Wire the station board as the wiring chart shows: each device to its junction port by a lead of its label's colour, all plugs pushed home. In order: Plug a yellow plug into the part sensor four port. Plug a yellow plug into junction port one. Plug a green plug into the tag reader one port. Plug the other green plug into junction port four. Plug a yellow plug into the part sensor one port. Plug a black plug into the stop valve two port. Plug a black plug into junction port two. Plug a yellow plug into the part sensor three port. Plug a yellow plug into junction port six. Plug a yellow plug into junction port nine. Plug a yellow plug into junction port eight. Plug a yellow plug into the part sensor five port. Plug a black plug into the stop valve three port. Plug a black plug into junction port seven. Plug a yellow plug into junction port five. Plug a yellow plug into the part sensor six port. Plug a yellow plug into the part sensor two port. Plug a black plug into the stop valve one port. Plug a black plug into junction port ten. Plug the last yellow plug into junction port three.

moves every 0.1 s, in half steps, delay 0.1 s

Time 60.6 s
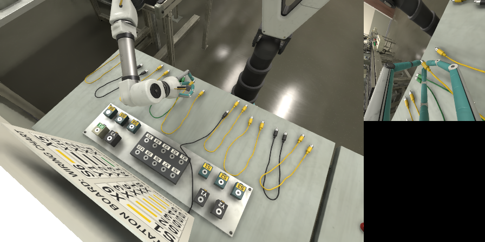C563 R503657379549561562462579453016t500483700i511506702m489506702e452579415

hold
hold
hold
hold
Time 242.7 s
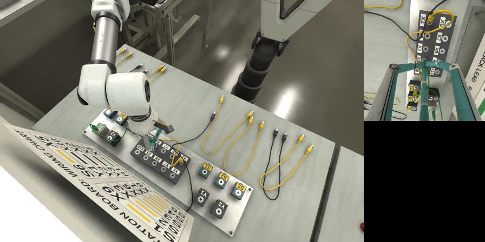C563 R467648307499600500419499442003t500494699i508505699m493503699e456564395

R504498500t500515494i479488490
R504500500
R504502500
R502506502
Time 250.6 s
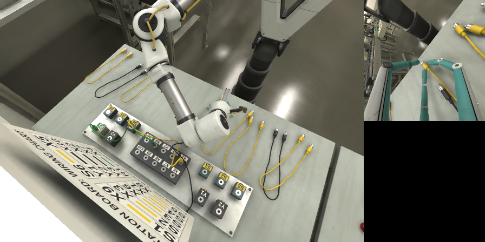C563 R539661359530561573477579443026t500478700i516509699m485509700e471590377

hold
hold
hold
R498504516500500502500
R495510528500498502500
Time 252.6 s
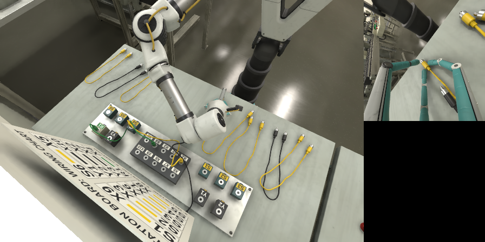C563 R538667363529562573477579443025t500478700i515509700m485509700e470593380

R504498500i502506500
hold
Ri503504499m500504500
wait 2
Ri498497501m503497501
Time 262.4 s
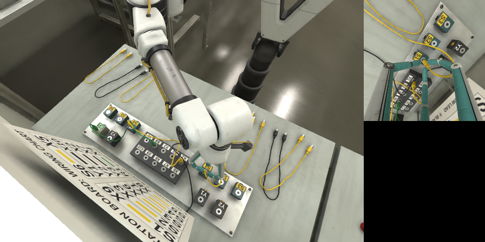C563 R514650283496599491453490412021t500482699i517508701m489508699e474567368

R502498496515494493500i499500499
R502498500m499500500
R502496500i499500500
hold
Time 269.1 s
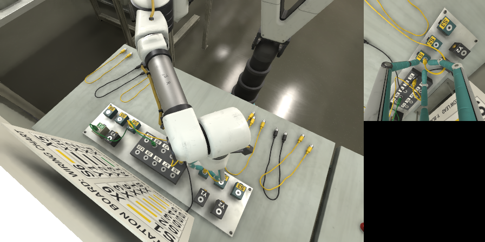C563 R514644283501600501456501410026t500478699i515509700m484509699e478567364

R510410559530500485500
R514440580538500482500
R519470594542500480500
R520504601542500480500
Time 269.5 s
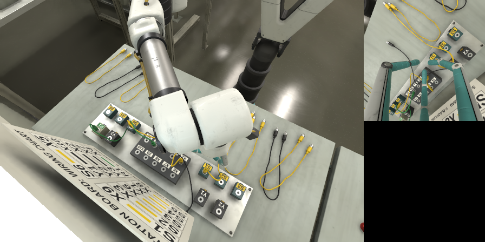C563 R516631295509598517457519412026t500478699i515509700m484509699e477562365

R520526603542500480500
R520546597542500480500e489548513
R523560591542500480500e493542509
R524572585542502480500e500548504
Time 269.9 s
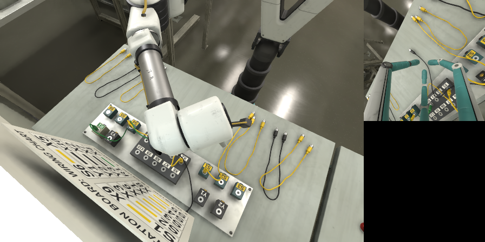C563 R520635313520590540460544420026t500478699i515509700m485509699e475568368

R522578579542502480500e506560501
R521586574542500478500e512572497
R519588566540500480500e519566492
R519582554534500483500e523560490
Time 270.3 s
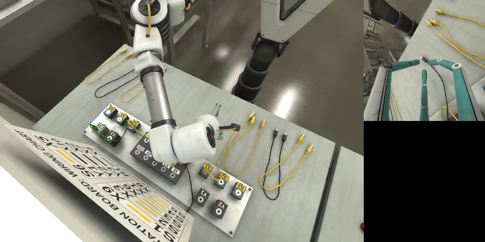C563 R524647328530574560467567434026t500478699i515509700m485509699e475577369

R518570542525500487500e523552492
R517554532515500491500
R512540523
R507524515
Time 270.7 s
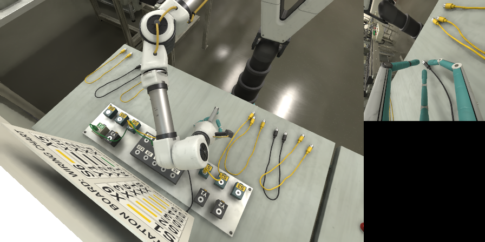C563 R526659335535562570473579444026t500478699i515509700m485509699e479586367

R505514509
R504504504
hold
hold
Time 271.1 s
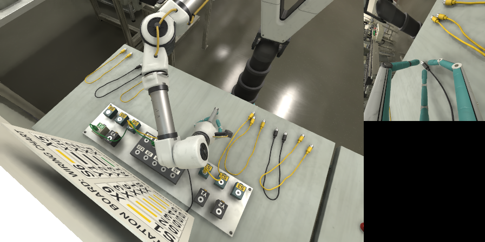C563 R527661337535562570473579445026t500478699i515509700m485509699e479588368

R500508516500502500500
R499518530
R496524536502504500500
R497522528
R501518514
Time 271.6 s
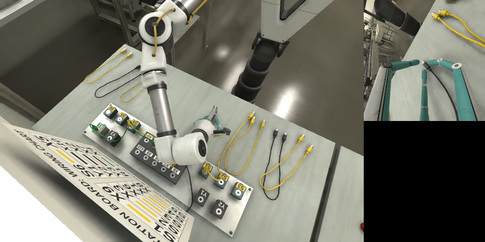C563 R526664340536562570472579445026t500478699i515509700m485509699e476589371

R502514504
R502508500
R502506500
hold
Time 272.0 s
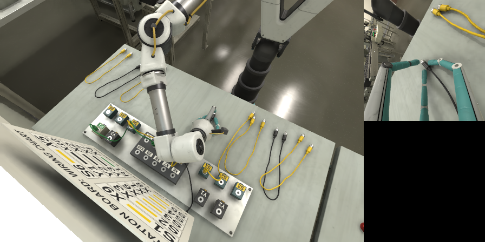C563 R526667342537561570471579446026t500478699i515509700m485509699e476591372

hold
hold
Ri494498499m504499500
Ri494499499m504499501
hold
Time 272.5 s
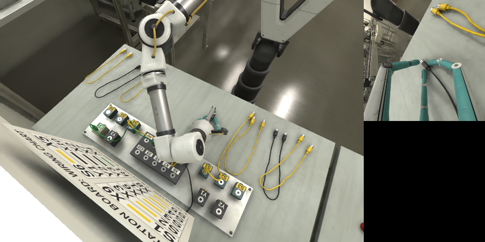C563 R526667342537561570471579446023t500478699i514507699m485508699e476591372

Ri497500500
Rm502501500
Ri497499500
hold
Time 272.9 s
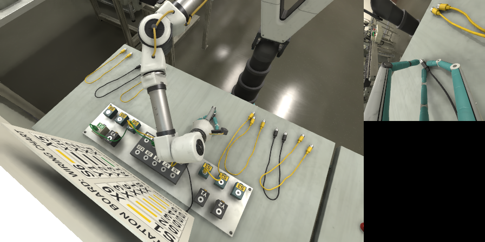C563 R526667342537561570471579446020t500478699i511507700m487507700e476591372

hold
Rm501502500
hold
hold
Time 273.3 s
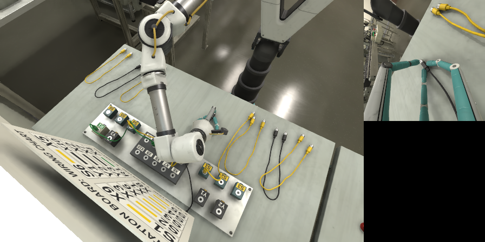C563 R526667342537561570471579446020t500478699i511506700m487507700e476591372

hold
hold
hold
hold
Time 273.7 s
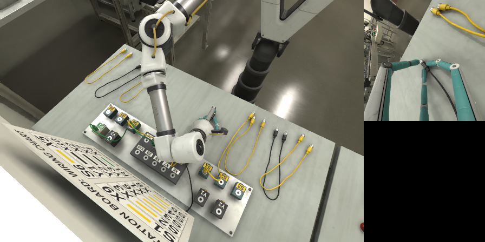C563 R526667342537561570471579446020t500478699i511506700m487507700e476591372

Ri493497498m507498499
Ri492496497
Ri492496497
R502498502i491498497
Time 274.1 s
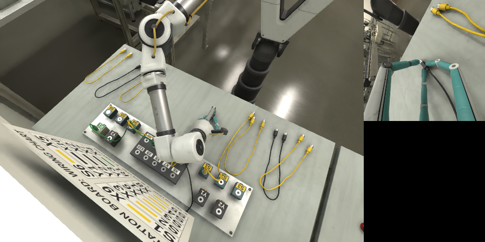C563 R526667342537561570471579446018t500478699i510504699m487506701e476591372

Ri490500497
Ri490501497
Ri490501497
hold
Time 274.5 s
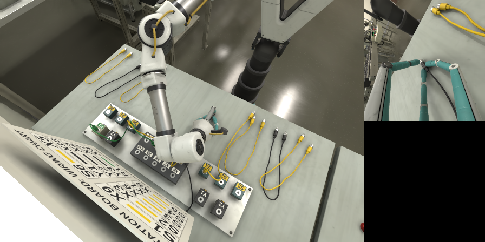C563 R526667342537561570471579446018t500478699i509504699m487506701e476591372

hold
hold
hold
R502484498
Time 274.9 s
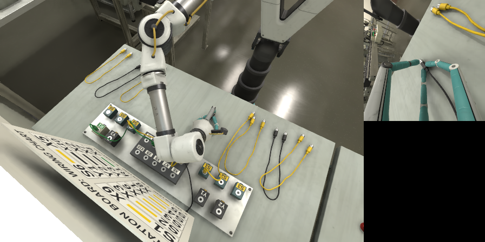C563 R526667342537561570471579446018t500478699i509505699m486506701e476591372

R501464494498500502500
R499428486493500505500
R498400482487500509500
R498382478481500510500e471420511
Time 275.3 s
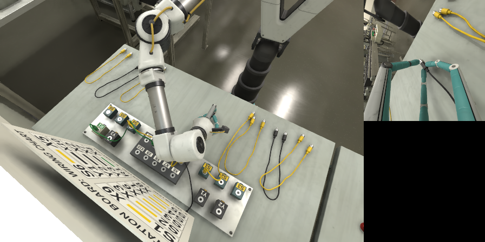C563 R525661340536563569470577444018t500478699i508505699m486506701e475588372

R496378478479500512500
R499376474476502514500
R499376472476502514500
R499376470476502514500
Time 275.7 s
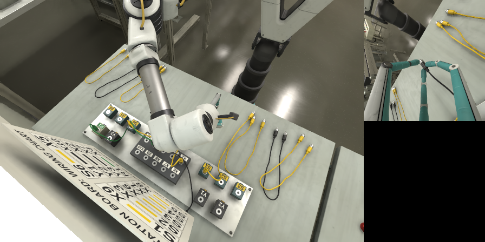C563 R524641336531574560465567435018t500478699i508505699m486506701e470575374

R497376468478500514500e495416508
R495380465478500514500e502400502
R494382461478500514500e508398503
R494386459479502512500e510410505
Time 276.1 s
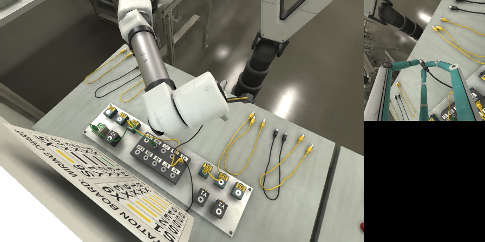C563 R523621329525584549459555427018t500478699i508505699m486506701e469560375

R492388457476502514500
R490386457476502514500e518418504
R490384457476500514500e523408506
R492384457476500514500e525412507
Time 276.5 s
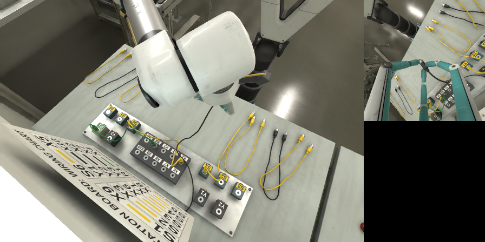C563 R520603321519591536455541421018t500478699i508505699m486506701e471545376

R492382459476500514500e527422507
R493382465479502512500e531422507
R495380471483502510500e537420510
R500378482487500509500e539422510
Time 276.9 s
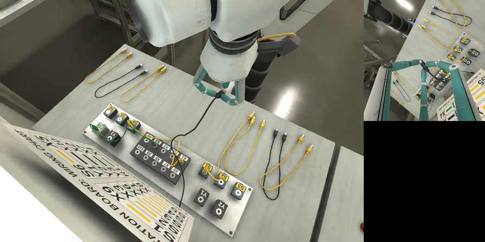C563 R518584313512596524452527416018t500478699i508505699m486506701e476530377

R503378492e543420512
R511380509493500505500e538424518
R516382522e537420532
R524388543494500503500e526430543
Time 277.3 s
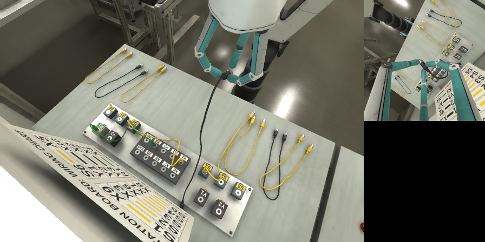C563 R518564311509598519451521415018t500478699i508505699m486506701e483516379

R528396559494500503500e511446547
R532412580494500503500
R534430596496500504500
R533450610496500504500
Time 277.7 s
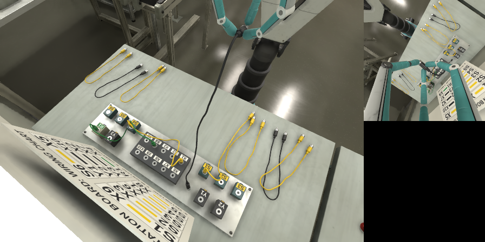C563 R522547321507599515451517414018t500478699i508505698m486506701e486506387

R530466616496500504500e463482583
R522484619496502504500e457492590
R510502618496502504500e452502594
R498524614496500502500e444520593
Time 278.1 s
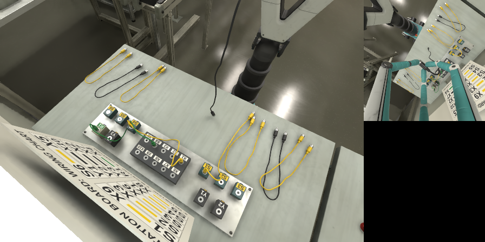C563 R526542341504599512450513414018t500478699i508505698m486506701e480502401

R487544607496500502500e439534590
R477566590494500503500e437546586
R470582573491500505500e440554580
R467596551487500509500e444558573
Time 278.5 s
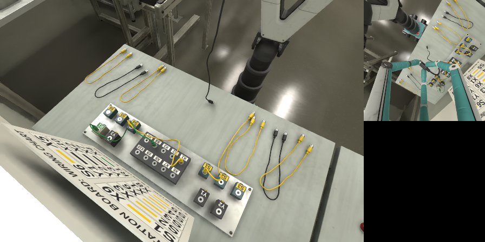C563 R523550358503600508450508414018t500478699i508505698m486506701e471506416

R465604533485500511500e449560565
R467608511481502512500e456560554
R466608495479502512500e461558544
R468606477479502512500e469552531
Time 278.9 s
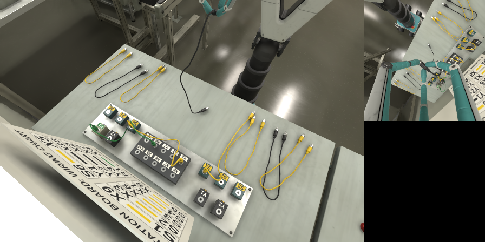C563 R516568362497600498449497414018t500478699i508505698m486506701e463515427

R469602465479500512500e474546519
R471600453479500512500
R471598445478500514500
R472596439478502514500
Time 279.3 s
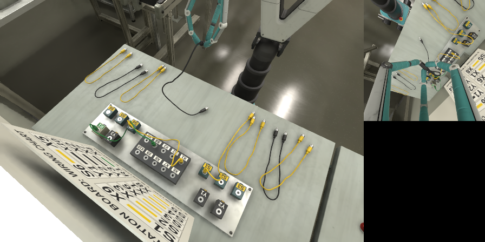C563 R510586355490599486450483415018t500478699i508505698m486506701e458522430

R475594433476502514500e487532485
R477588427477500512500e490528479
R475584425477500512500e493524473
R474580423477500512500e493524467
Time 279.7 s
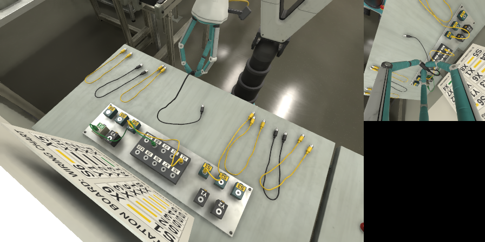C563 R504602342482595474451469419018t500478699i508505698m486506701e456527426

R470576421476500514500e495526465
R470574419476500514500e496528461
R468570416476502514500e498530458
R468568416477502512500e499530452
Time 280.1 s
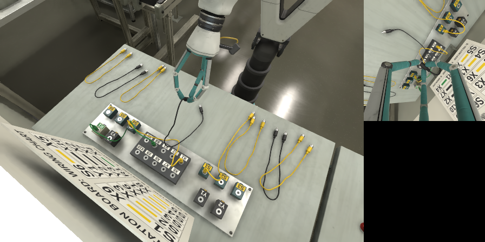C563 R498615328475589462453455424018t500478699i508505698m486506701e456530418

R470568415477502512500e501532448
R470570415479500512500e504534444
R472576415481500512500
R472578417485500509500
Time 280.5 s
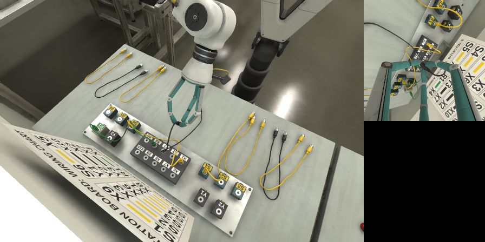C563 R492627312469582452456443431018t500478699i508505698m486506701e457534408

R474582423
R478578441
R484570460
R492554479
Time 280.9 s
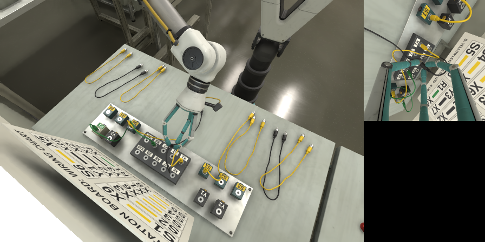C563 R487641300467579448457439433018t500478699i508505698m486506701e459542397

R497538490
R500524496
R502512498
R502506500
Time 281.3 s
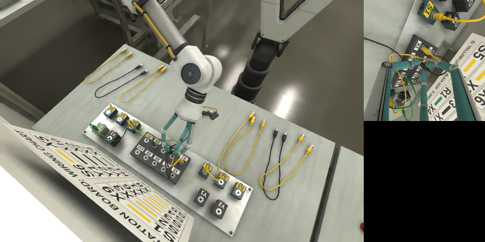C563 R486648297467579448458438434018t500478699i508505698m486506701e459547394

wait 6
R504496500
hold
hold
R502500502495500506500
R502506504486498515500
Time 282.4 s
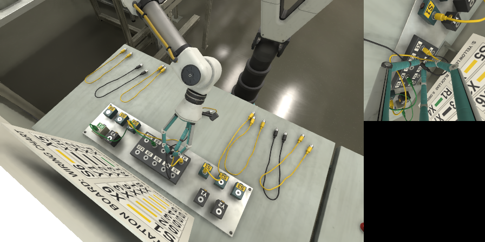C563 R486648297467579448458438434018t500478699i508505698m486506701e459547393

R503514506478496522500e501520490
R505518509471494525500e501530486
R505516507474494521500
R506510505482496514500
